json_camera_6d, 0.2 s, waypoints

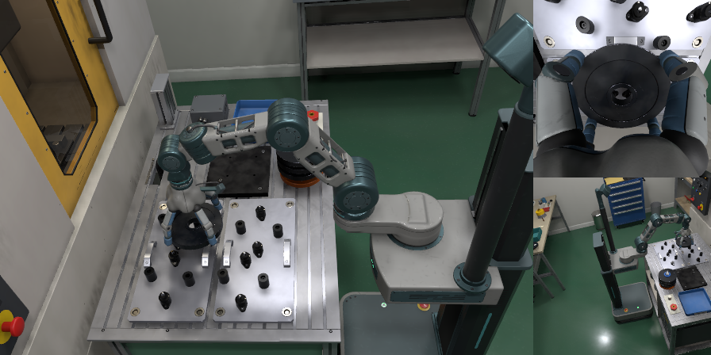R -204 127 1396, 9 71 70, -74 52 -43, 154, tips 0 -87 158, 86 0 158, 0 86 158, -87 0 158. Base. Camera 1203, -9 -71 -70
{"arm": {"position": [-0.204, 0.127, 1.396], "rotation": [0.667, 0.480, -0.569, -0.740, 0.515, -0.433], "gripper": 0.154, "thumb": [0.000, -0.087, 0.158], "index": [0.086, 0.000, 0.158], "middle": [0.000, 0.086, 0.158], "ring": [-0.087, 0.000, 0.158]}, "base": [0.000, 0.000, 0.000]}

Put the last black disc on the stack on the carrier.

{"arm": {"position": [-0.157, 0.073, 1.417], "rotation": [0.672, 0.478, -0.566, -0.735, 0.526, -0.429], "gripper": 0.139, "thumb": [0.000, -0.049, 0.161], "index": [0.028, 0.002, 0.158], "middle": [-0.001, 0.029, 0.159], "ring": [-0.030, 0.002, 0.159]}, "base": [0.000, 0.000, 0.001]}
